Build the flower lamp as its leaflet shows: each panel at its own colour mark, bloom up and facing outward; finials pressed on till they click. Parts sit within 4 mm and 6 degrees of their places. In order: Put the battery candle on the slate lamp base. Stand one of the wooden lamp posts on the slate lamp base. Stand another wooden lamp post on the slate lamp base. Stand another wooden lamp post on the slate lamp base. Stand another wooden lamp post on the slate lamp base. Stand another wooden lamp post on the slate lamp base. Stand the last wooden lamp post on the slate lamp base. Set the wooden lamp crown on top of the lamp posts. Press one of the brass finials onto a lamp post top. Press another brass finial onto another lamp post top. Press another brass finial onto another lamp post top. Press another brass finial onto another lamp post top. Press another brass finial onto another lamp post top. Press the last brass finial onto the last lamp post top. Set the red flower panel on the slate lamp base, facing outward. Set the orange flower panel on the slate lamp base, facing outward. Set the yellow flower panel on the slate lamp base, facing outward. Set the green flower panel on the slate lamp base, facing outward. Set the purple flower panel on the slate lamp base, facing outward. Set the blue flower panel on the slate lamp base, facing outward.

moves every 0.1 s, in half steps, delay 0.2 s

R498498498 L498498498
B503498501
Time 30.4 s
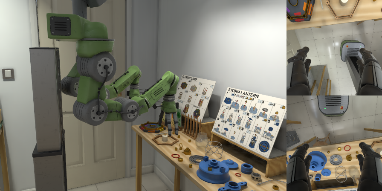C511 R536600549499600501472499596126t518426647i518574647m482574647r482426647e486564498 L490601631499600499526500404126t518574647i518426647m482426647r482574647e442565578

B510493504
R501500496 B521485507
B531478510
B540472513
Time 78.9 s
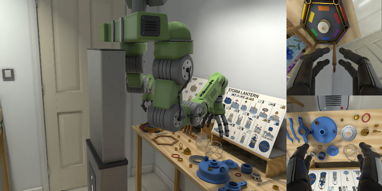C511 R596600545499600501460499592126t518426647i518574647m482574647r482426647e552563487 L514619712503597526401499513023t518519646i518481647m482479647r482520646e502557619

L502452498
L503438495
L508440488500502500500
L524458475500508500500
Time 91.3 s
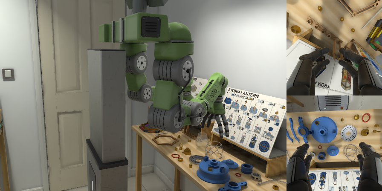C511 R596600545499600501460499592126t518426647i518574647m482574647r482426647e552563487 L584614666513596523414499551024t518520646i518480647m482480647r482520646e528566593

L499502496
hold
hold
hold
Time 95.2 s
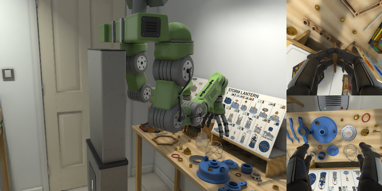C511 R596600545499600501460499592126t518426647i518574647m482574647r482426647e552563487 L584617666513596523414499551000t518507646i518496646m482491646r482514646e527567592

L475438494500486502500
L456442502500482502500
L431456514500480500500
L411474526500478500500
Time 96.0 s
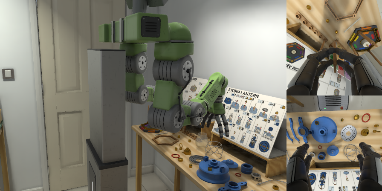C511 R596600545499600501460499591126t518426647i518574647m482574647r482426647e552563487 L558602673508596526404500529000t518507646i518496646m482491646r482514646e517565592

L397504538500480502500
L395504539500478500500
L395506539500478500500
L395504539500480502500
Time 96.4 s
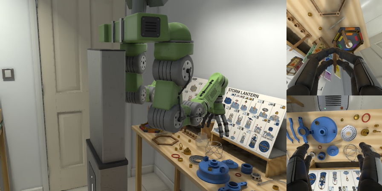C511 R596600545499600501460499592126t518426647i518574647m482574647r482426647e552563487 L536604682503596527401499514000t518507646i518496646m482491646r482514646e509566596

L397502538500482502500
L403502537502482500500
L408506532502482500500
L425510525500484502500
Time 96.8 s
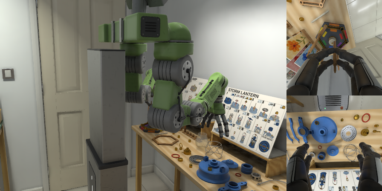C511 R596600545499600501460499591126t518426647i518574647m482574647r482426647e552563487 L514605691500596526400499500000t518507646i518496646m482491646r482514646e501565600

L450516517500484502500
L473524509502486502500
L490532504
L496528501
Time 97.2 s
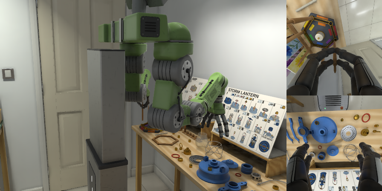C511 R596600545499600501460499592126t518426647i518574647m482574647r482426647e552563487 L502609695496596526401499489000t518507646i518496646m482491646r482514646e498565603

L498512498
hold
L499498496
hold
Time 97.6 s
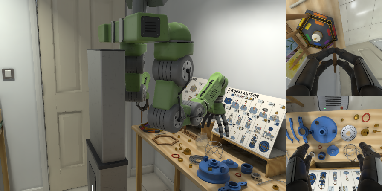C511 R596600545499600501460499592126t518426647i518574647m482574647r482426647e552563487 L502613696495596527401499488000t518507646i518496646m482491646r482514646e497566603

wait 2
L503498495
L505498493
L503502493
L499506494
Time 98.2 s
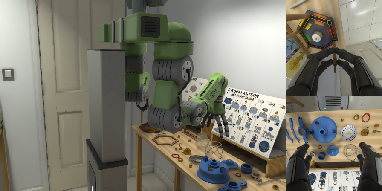C511 R596600545499600501460499592126t518426647i518574647m482574647r482426647e553563487 L502613695495596527401499488000t518507646i518496646m482491646r482514646e498567602

L499510496
L500510498
L500508498
L499508496
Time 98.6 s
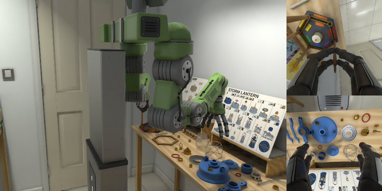C511 R596600545499600501460499592126t518426647i518574647m482574647r482426647e552563487 L503616695496596527401499488000t518507646i518496646m482491646r482514646e498568602

L499510496
L499510496
L499508496
L499508496
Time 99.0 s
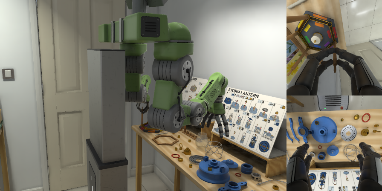C511 R596600545499600501460499592126t518426647i518574647m482574647r482426647e553563487 L503618695495596527401499488000t518507646i518496646m482491646r482514646e498568602

hold
hold
hold
Lm500516493
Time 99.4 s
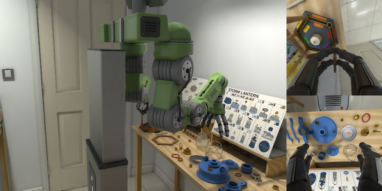C511 R596600545499600501460499592126t518426647i518574647m482574647r482426647e553563487 L503619694495596527401499488000t518507646i518496646m482491646r482514646e498569602

Lt500496497i500508495m500510495r500489496
Lt500506500i500495499m500498499r500499499
Lt500512501i500485501m500490500r500506500
Lt500511502i500485502m500489501r500507501
Lt500507501m500491501
Lm500496500
Li500498500m500499500r500501500
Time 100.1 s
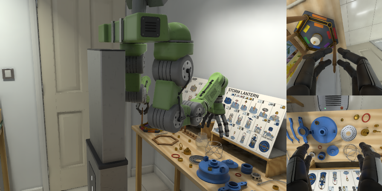C511 R596600545499600501460499592126t518426647i518574647m482574647r482426647e553563487 L503619695495596527401499488019t518518647i518483647m482482647r482519646e498569602

L500494498
L499474496
L499450496
L503440493
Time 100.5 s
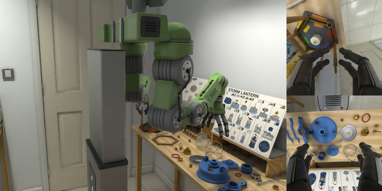C511 R596600545499600501460499592126t518426647i518574647m482574647r482426647e553563487 L503619695495596527401499488023t518520647i518480647m482479647r482520647e498568602

L511442492498504500500
L526456487498516500500
L548472482500530500500
L572486473500536500500
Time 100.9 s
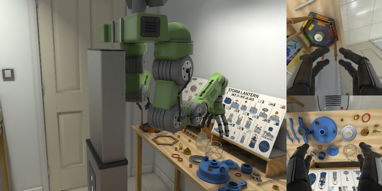C511 R596600545499600501460499592126t518426647i518574647m482574647r482426647e553563487 L505607694496596527400499491024t518520647i518480647m482479647r482520647e499564602

L594492469500538498500
L602498470500538498500
L603502472498538500500
L602502470498540500500
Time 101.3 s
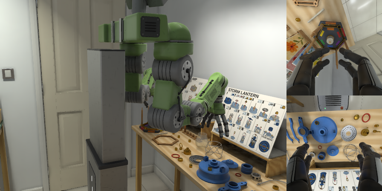C511 R596600545499600501460499592126t518426647i518574647m482574647r482426647e553563487 L522605689504596527401499517024t518520647i518480647m482479647r482520647e504565599

L602500470500542498500
L600502470500540498500
L600502470500538498500
L603502472500538498500
